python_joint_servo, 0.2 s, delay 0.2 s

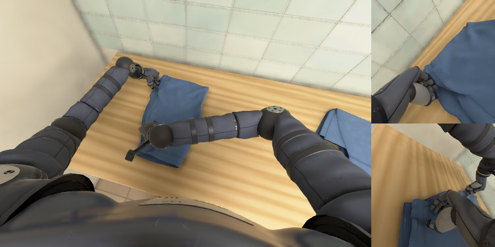R joints 61 -2 -102 99 -154 67 -114, 345 192 821, -1 -1 -100, 67 74 -1, 24, tips 15 27 125, 21 66 125, 4 66 125, -13 67 122, -27 69 110. L joints 39 32 -34 71 51 -57 -12, 650 255 816, 0 0 -100, -90 44 0, 3, tips 15 -38 124, 20 -55 126, 4 -56 125, -13 -57 121, -27 -59 109. Torso joints 720. Base. Head 9 60. Camera 115 10 1415, 49 7 -87, 15 -99 0
right.servo_j([1.057, -0.032, -1.785, 1.731, -2.684, 1.170, -1.991])
right.gripper.move(0.024)
right.move_thumb(0.015, 0.027, 0.125)
right.move_index(0.021, 0.066, 0.125)
right.move_middle(0.004, 0.066, 0.125)
right.move_ring(-0.013, 0.067, 0.122)
right.move_little(-0.027, 0.069, 0.110)
left.servo_j([0.675, 0.557, -0.598, 1.243, 0.893, -0.990, -0.204])
left.gripper.move(0.003)
left.move_thumb(0.015, -0.038, 0.124)
left.move_index(0.020, -0.055, 0.126)
left.move_middle(0.004, -0.056, 0.125)
left.move_ring(-0.013, -0.057, 0.121)
left.move_little(-0.027, -0.059, 0.109)
torso.move(0.720)
base.move(0.000, 0.000, 0.000)
head.move(0.150, 1.052)

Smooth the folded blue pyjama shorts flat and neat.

right.servo_j([1.045, -0.033, -1.798, 1.742, -2.702, 1.179, -1.975])
right.move_thumb(0.015, 0.028, 0.125)
right.move_index(0.021, 0.065, 0.126)
right.move_ring(-0.013, 0.067, 0.121)
right.move_little(-0.028, 0.068, 0.110)
left.servo_j([0.675, 0.554, -0.600, 1.231, 0.894, -0.986, -0.211])
left.gripper.move(0.006)
left.move_thumb(0.015, -0.037, 0.124)
left.move_index(0.021, -0.058, 0.126)
left.move_middle(0.004, -0.057, 0.126)
left.move_ring(-0.013, -0.058, 0.121)
